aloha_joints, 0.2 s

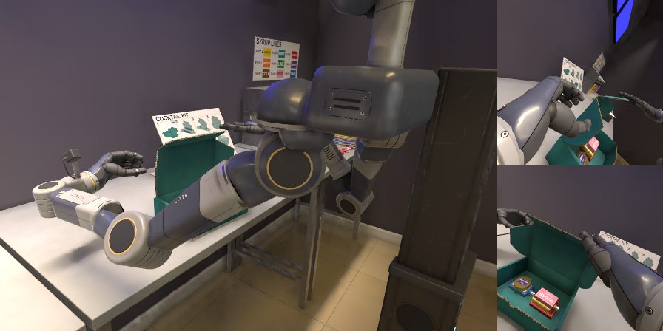R joints 48 31 -48 126 39 -73 19, 489 -118 1100, 38 42 -82, 87 16 48, 30, tips 56 104 74, 26 143 97, 4 153 102, -18 145 98, -40 123 85. L joints 35 59 -44 36 -47 85 157, 605 174 1083, -33 -94 -12, -88 35 -32, 39, tips 15 -20 124, 21 -74 125, 4 -74 125, -12 -74 122, -27 -76 109. Torso joints 610. Base. Camera -174 609 1368, 62 -72 -31, -75 -66 4
[0.604, 1.026, -0.773, 0.621, -0.828, 1.489, 2.734, 0.41, 0.015, -0.020, 0.124, 0.021, -0.074, 0.125, 0.004, -0.074, 0.125, -0.012, -0.074, 0.122, -0.027, -0.076, 0.109, 0.840, 0.547, -0.837, 2.201, 0.678, -1.280, 0.333, 0.31, 0.056, 0.104, 0.074, 0.026, 0.143, 0.097, 0.004, 0.153, 0.102, -0.018, 0.145, 0.098, -0.040, 0.123, 0.085, 0.610, 0.000, 0.000, 0.000]

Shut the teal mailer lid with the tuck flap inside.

[0.603, 1.026, -0.772, 0.619, -0.828, 1.490, 2.733, 0.41, 0.015, -0.020, 0.124, 0.021, -0.074, 0.125, 0.004, -0.074, 0.125, -0.012, -0.075, 0.122, -0.027, -0.076, 0.109, 0.910, 0.578, -0.754, 2.081, 0.960, -1.268, 0.219, 0.31, 0.056, 0.104, 0.074, 0.027, 0.143, 0.097, 0.004, 0.153, 0.103, -0.018, 0.145, 0.098, -0.040, 0.122, 0.085, 0.610, 0.000, 0.000, 0.000]
